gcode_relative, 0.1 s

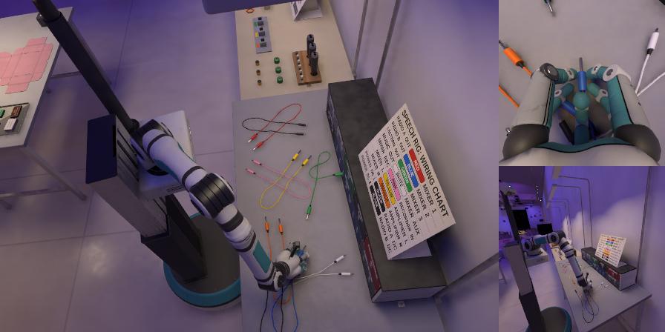R 448 -359 869, 52 42 -74, -10 -83 -55, 26, tips 0 -25 147, 24 -8 147, 10 14 146, 12 -17 93, -21 -7 148. Base. Camera 329 -766 2225, 2 54 -84, 97 -23 -13

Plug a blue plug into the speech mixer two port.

G91 G1 X0.1 Y-0.1 Z-0.8 A0.0 B0.0 C0.0 S25.8
M100 (little) 1.2 -1.4 -0.1
